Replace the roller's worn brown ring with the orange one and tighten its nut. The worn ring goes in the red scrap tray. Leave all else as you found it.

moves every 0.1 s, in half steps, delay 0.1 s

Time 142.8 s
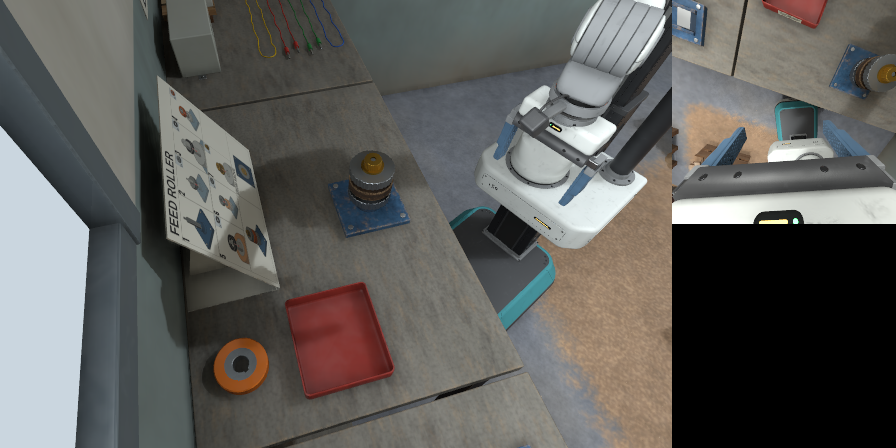C555 R579621354500600499436500577110e633563429

hold
B503500497
B511500489
B522500476
R495502497 B531499462
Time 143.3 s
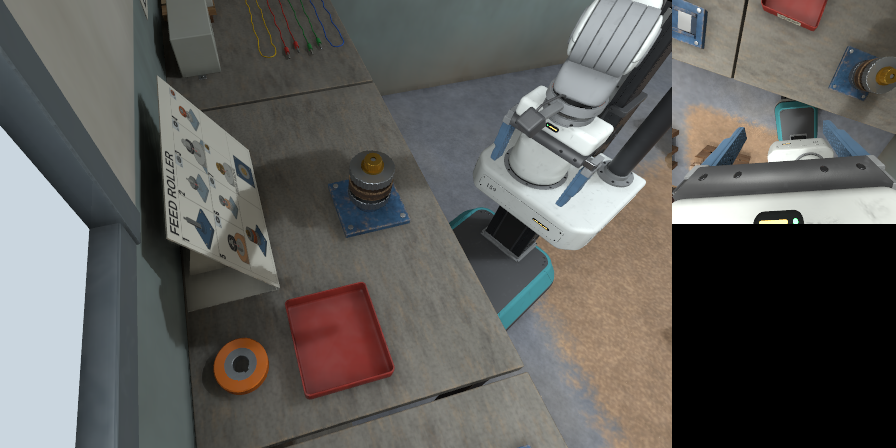C555 R576621353500600499437500578110e632563428

R496502500 B539499450
B544498440
B547497436
R498500499 B546497432
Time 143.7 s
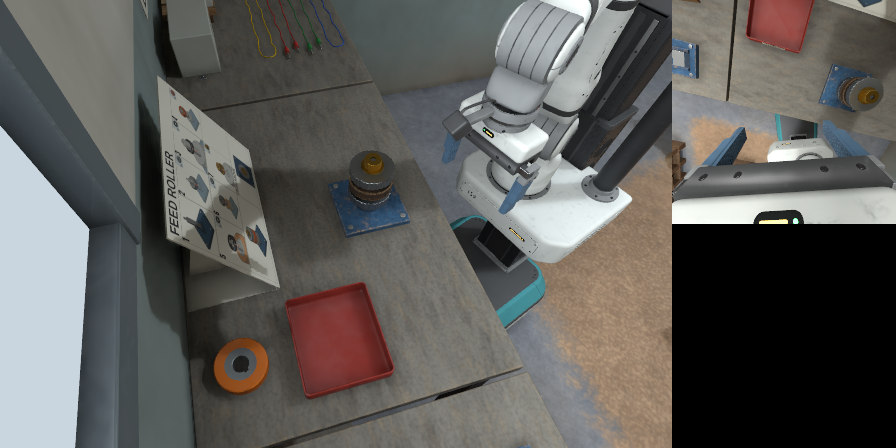C555 R553621351500600499445500583110e618563420

B542496436
B535495445
B526495458
B515493478
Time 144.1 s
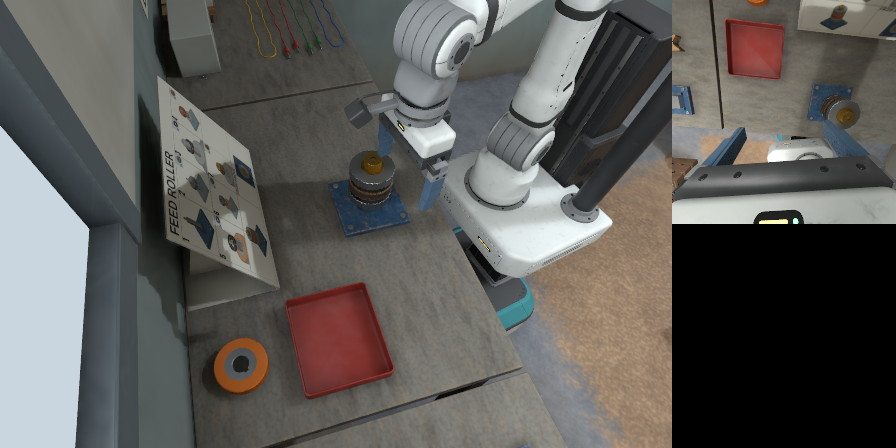C555 R527621354500600500458500591110e600563413

hold
R506498499
hold
hold
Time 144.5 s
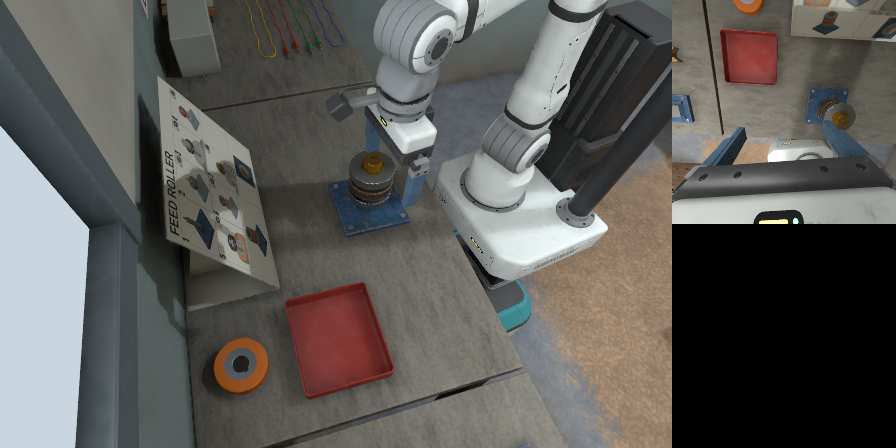C555 R524621355500600499460500592110e597563412

hold
hold
hold
hold
R501500516500524500460 B500500500
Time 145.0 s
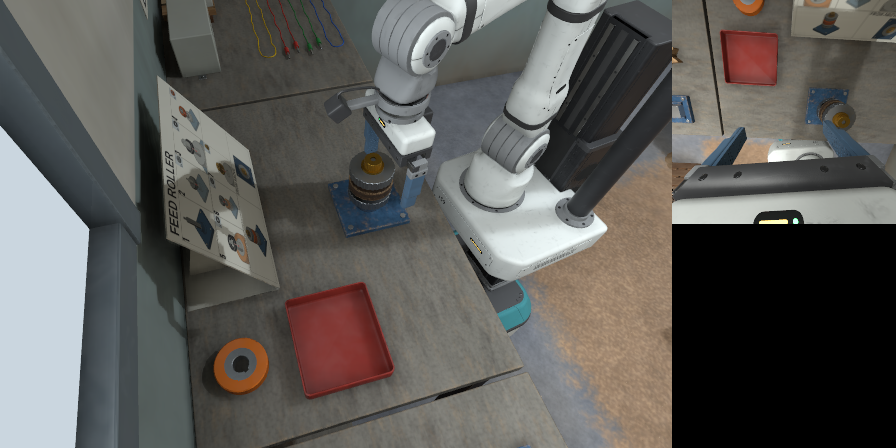C555 R523621355500600500460500592110e596563411

R502502535500554500460
R500508553500580500460
R502512564500596500460
R502516565500604500467
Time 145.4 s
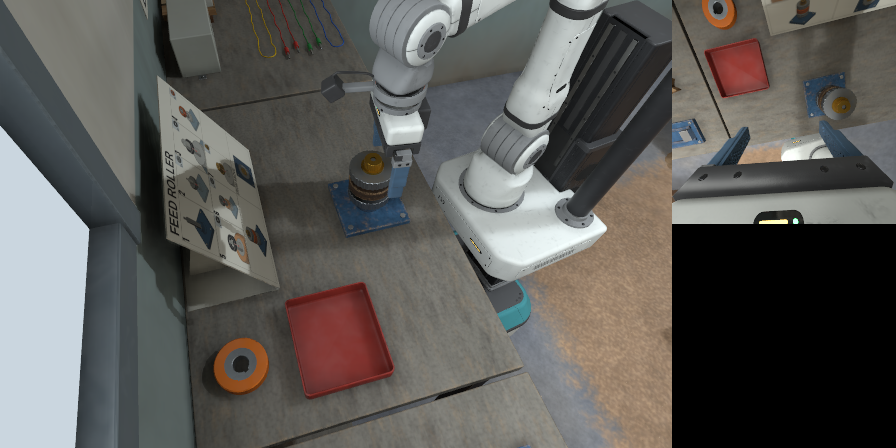C555 R523622361500600500494500600095e599563414

R502520565500606500500
R502526564500606500500
R500528563502606500500
R499532561502604500500
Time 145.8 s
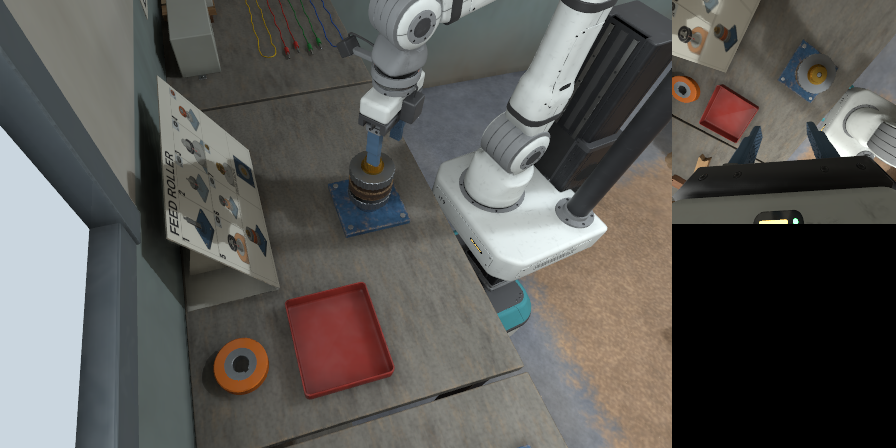C555 R524627375499600499566501575062e606563418

R499536559500604500500
R502538557500606500500
R500540557502606500500
R501546551502606500500
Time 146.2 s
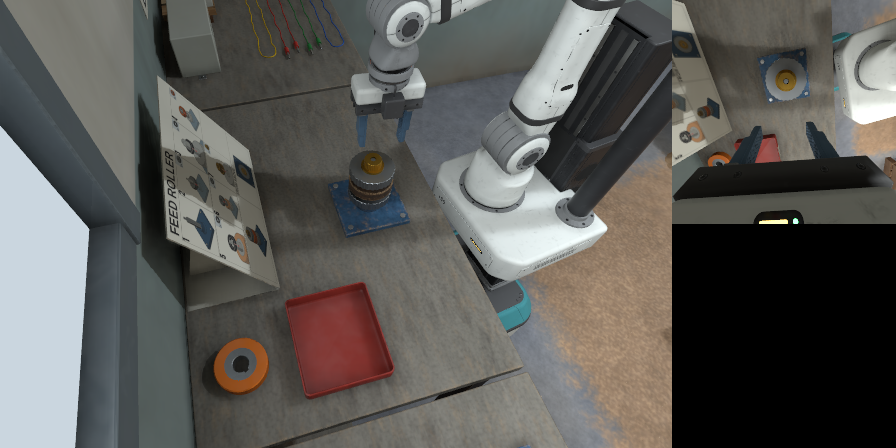C555 R523634388500600500600500508062e610563419

R501550547500606500500
R503556539500606500500
R500560533500602500500
R500552520502584500500
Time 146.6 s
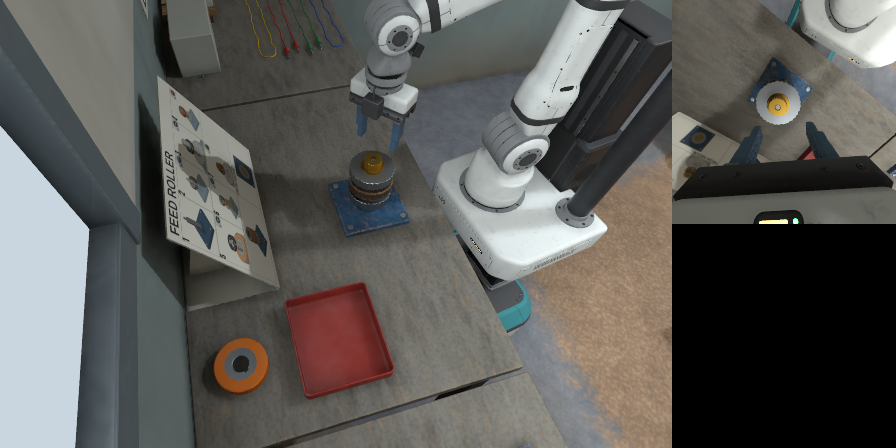C555 R523645398500600500576500435062e611563419

R500538510502560500500
R502520502500532500500
R500506500500512500500
hold
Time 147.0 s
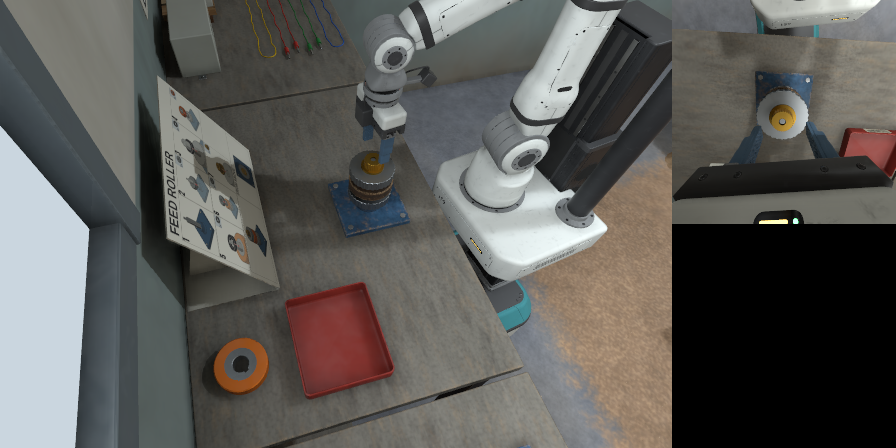C555 R523653401500600500539500408062e609563418

R500500500
R500502500500498500490
R500512502
R499524504
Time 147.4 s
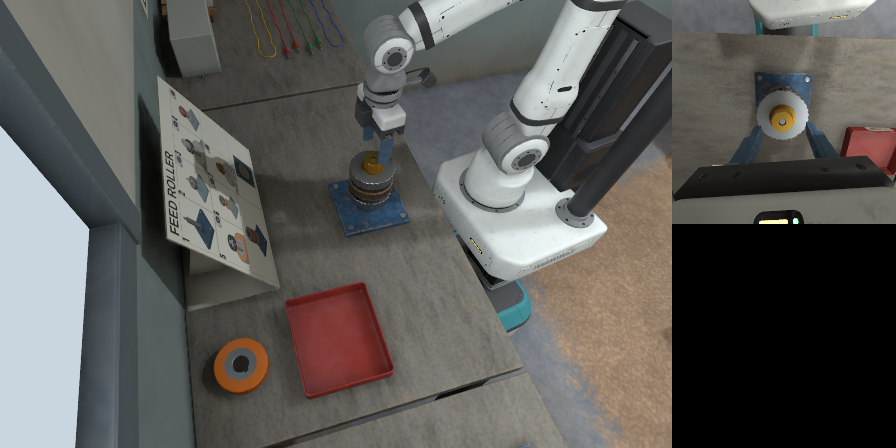C555 R523654401500600500538500407062e609563418

R499538504
R499544504
R498538502
R498526500
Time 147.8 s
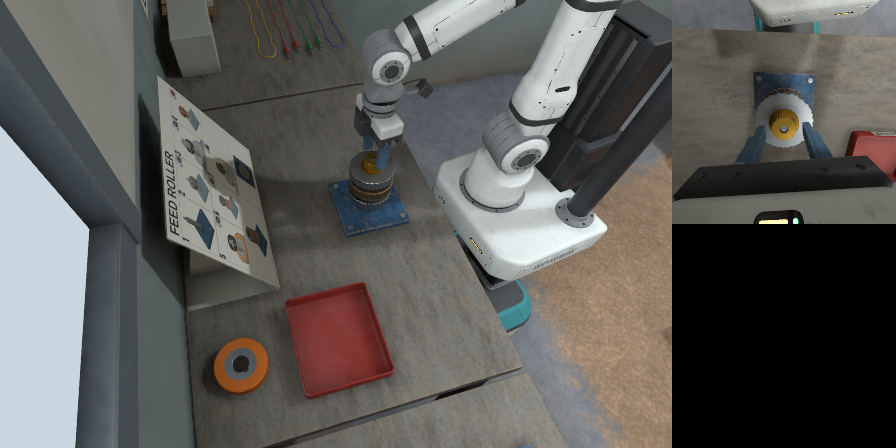C555 R523661401501600500538500408052e606563418

R500512500
hold
hold
R500500500500500500472
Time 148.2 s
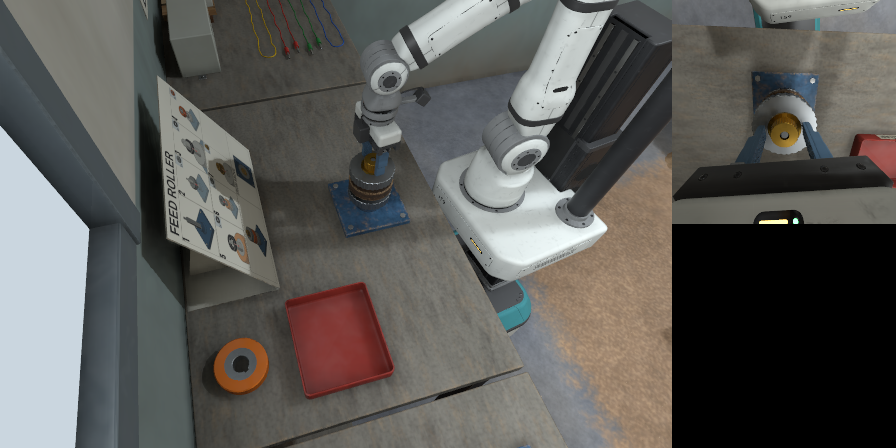C555 R523664401501600500538500408052e604563417

hold
hold
hold
hold
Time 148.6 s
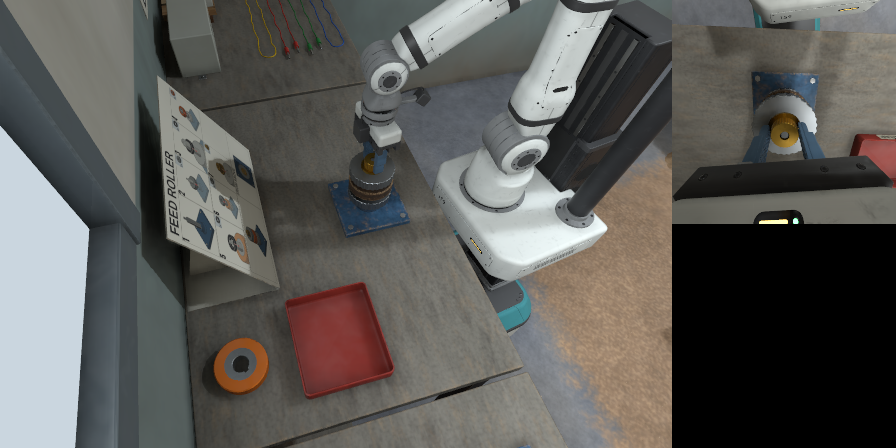C555 R523664401501600500538500408038e604563417

hold
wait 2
R498500502500474500500
R498500500500444500500
R500500500500416500500
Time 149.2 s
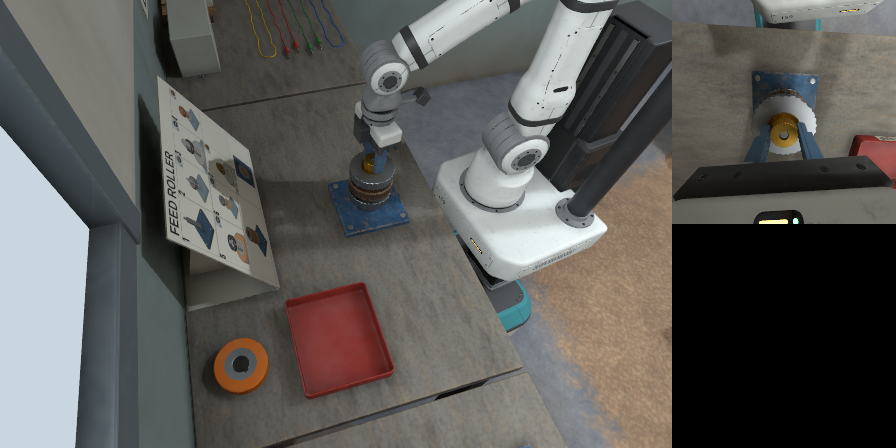C555 R523664401501600500544500410037e604563417

R500500500500398500500
R500500500500388500500
R500500500500386500500
R500500500500386500500
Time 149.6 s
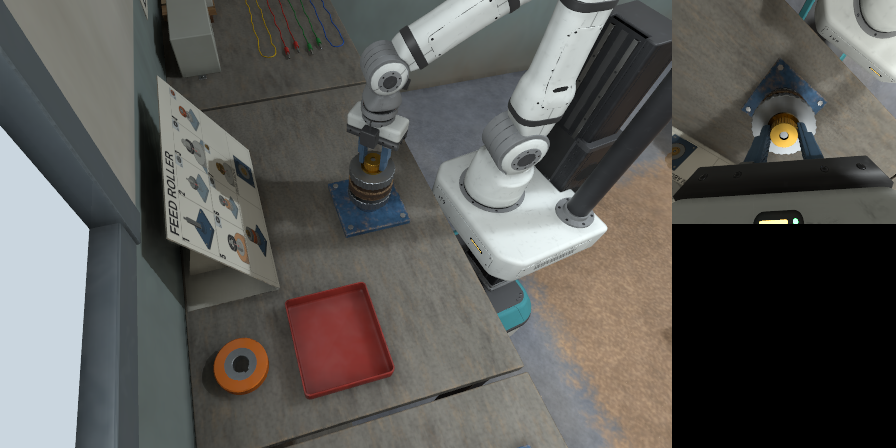C555 R523664401500600501592500460037e604563417

R500500498500386500500
R500500498500386500500
R502498498500386500500
R502498498500386500500
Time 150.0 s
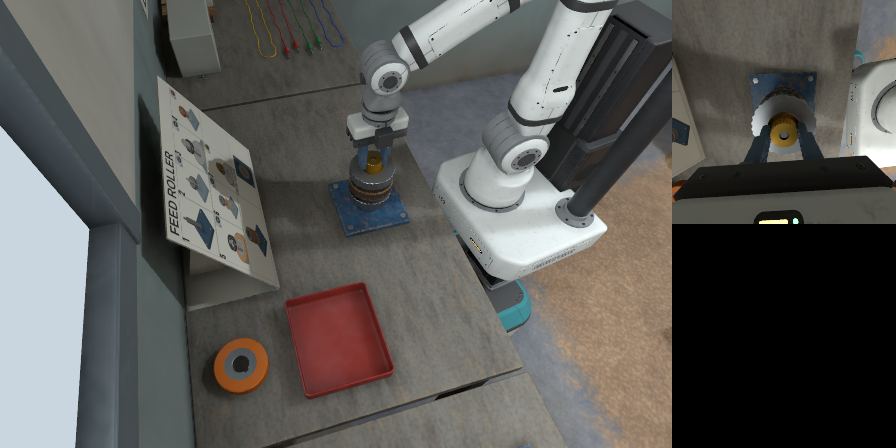C555 R523664401500600501591500541037e604563417

R502498498500386500500
R502498498500386500500
R502498498500388500500
R502498498500388500500
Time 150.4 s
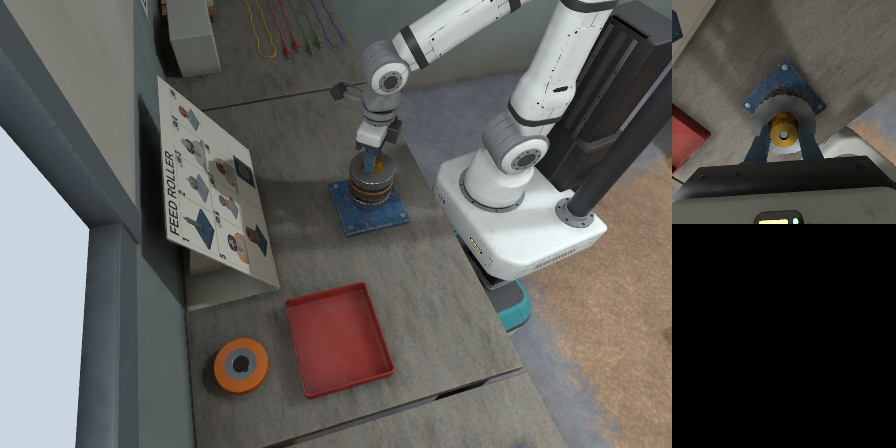C555 R523664401499600500530500595037e605563417

R502498498500386498500
R502498500500386498500
R502498500500386500500
R502498500500386500500
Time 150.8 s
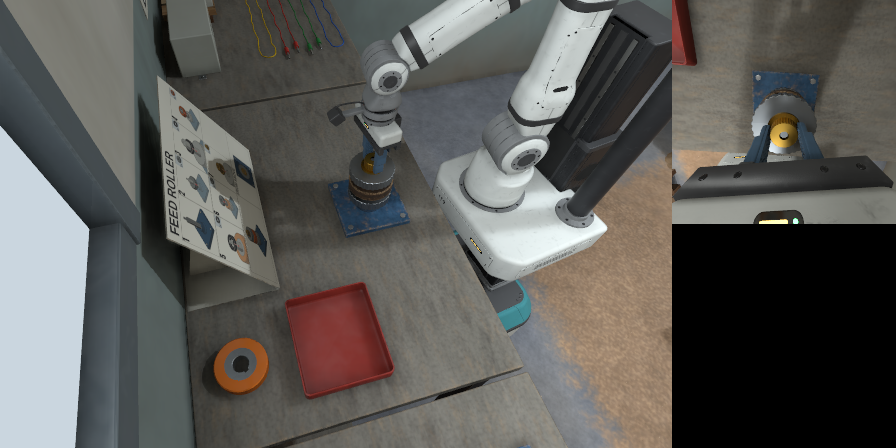C555 R523664401500600500450500586037e604563417

R502498500500386500500
R502498500500386500500
R502498500500386500500
R502498500500386500500
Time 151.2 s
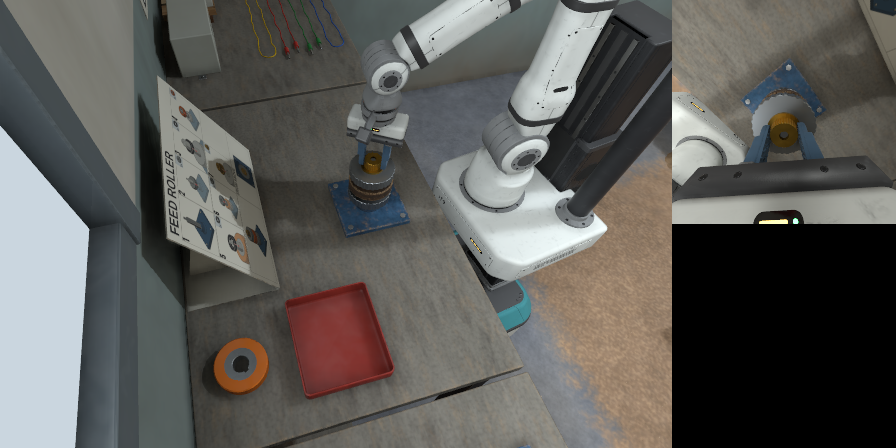C555 R523664401500600499402500520037e605563417

R502498500500386500500
R500498500500388500500
R500500502500388500500
R500500500500386500500
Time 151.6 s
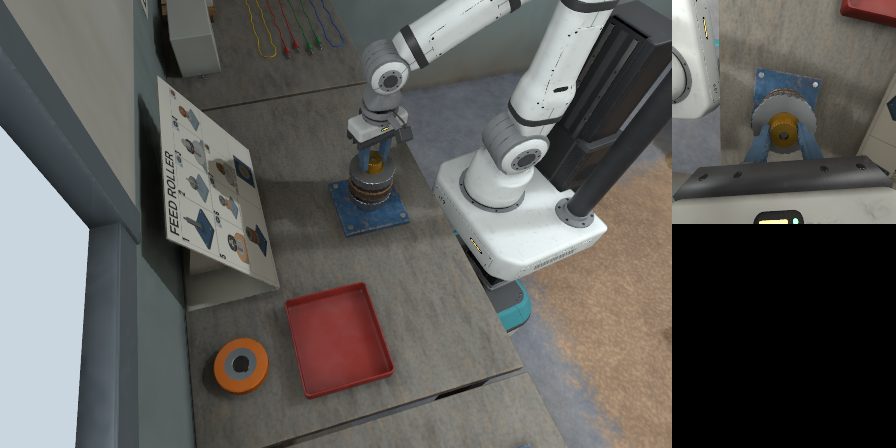C555 R523664401501600500419500441037e604563417

R500500500500388500500
R500500500500406500500
R500500500500430500500
R500500500500460500500
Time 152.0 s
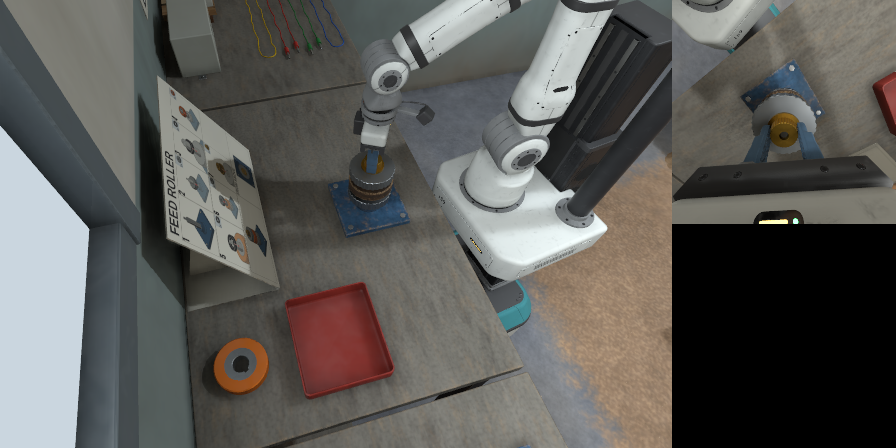C555 R523664401501600500484500401037e604563417

hold
hold
hold
R500500500500526500514
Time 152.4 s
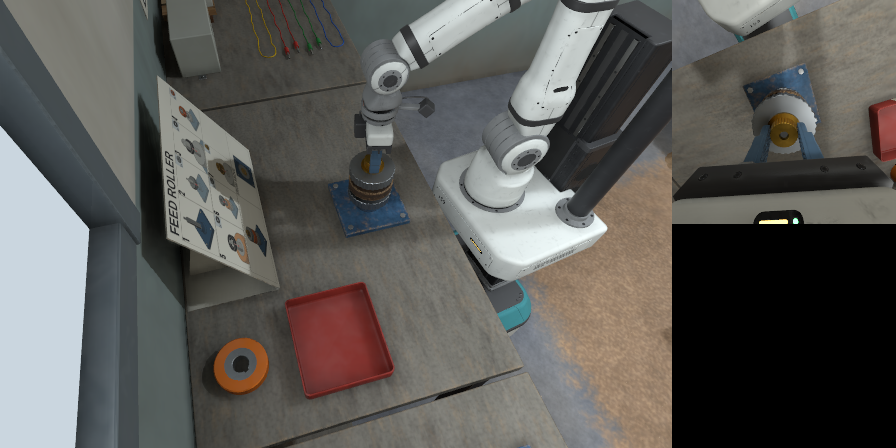C555 R523664401501600500501500400037e604563417

R500500500500556500507
R500500502500584500500
R500500502500604500500
R500500500500612500500
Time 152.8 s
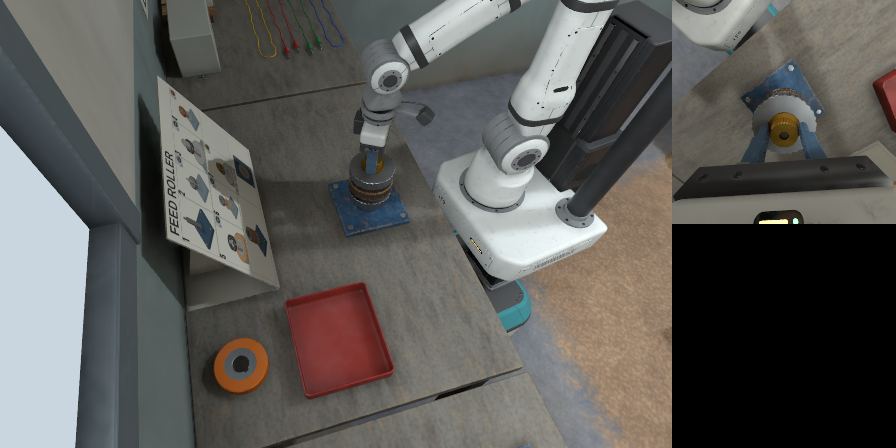C555 R523664402501600500466500406044e604563417

R500500500500614500500
R500498500500614500500
R500498500500614500500
R500500498500612500500
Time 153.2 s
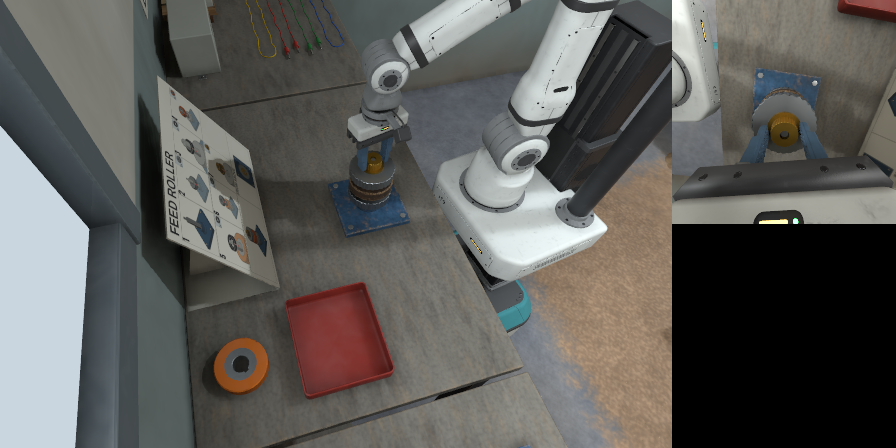C555 R523664402500600499407500462044e605563417

R500500498500612500500
R500500500500614498500
R500500500500614498500
R498500500500614500500
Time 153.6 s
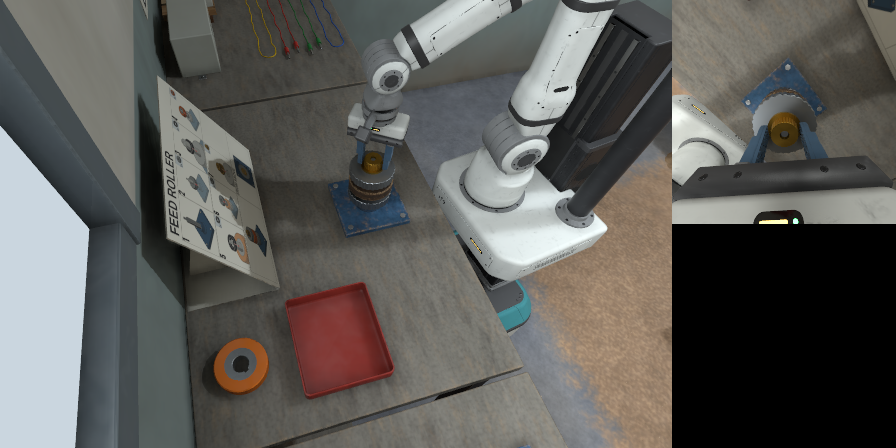C555 R524664401500600499410500543044e605563417

R500498500500614500500
R500498500500614500500
R500500500500614500500
R500500500500612500500
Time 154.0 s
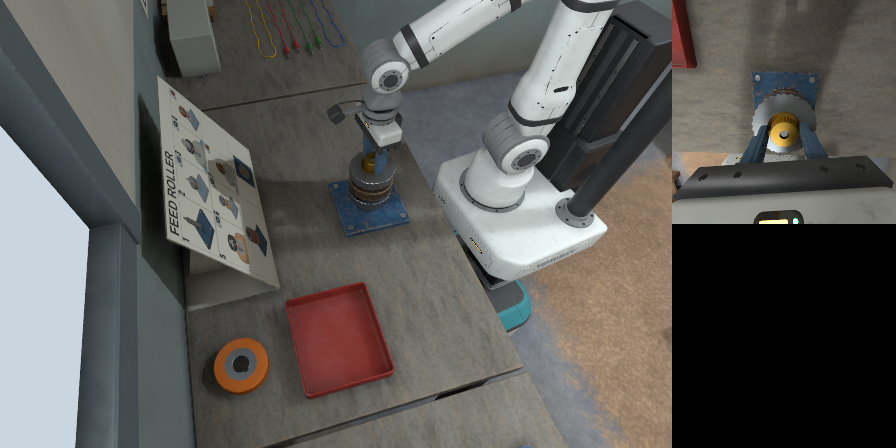C555 R524664401500600499472500596044e605563417

R500500500500612500500
R500500500500614500500
R500500500500614500500
R500500500500614500500
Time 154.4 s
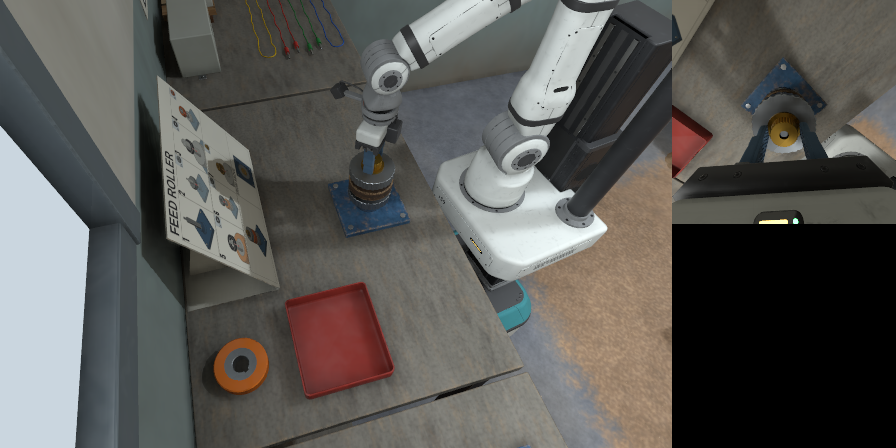C555 R523664401499600500552500585044e604563417

R500500500500614500500
R500500500500614500500
R500498502500614500500
R500498502500612500500
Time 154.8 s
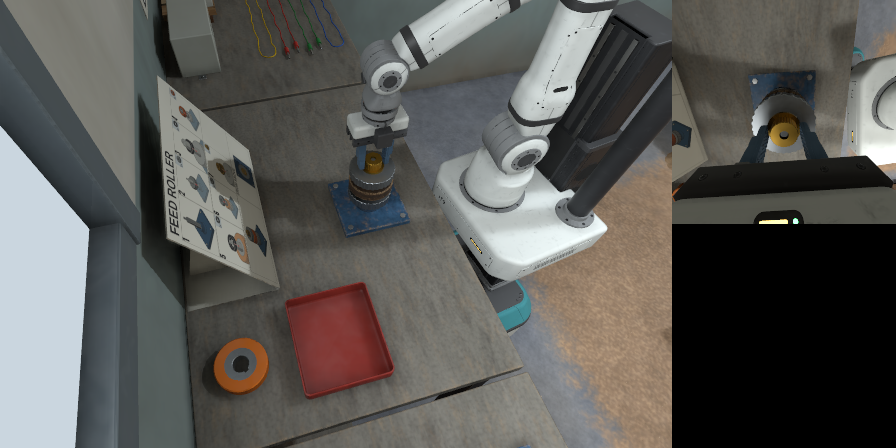C555 R523664401500600501598500518044e604563417

R500500500500612500500
R500500498500614500500
R500500500500610500500
R500500500500594502500
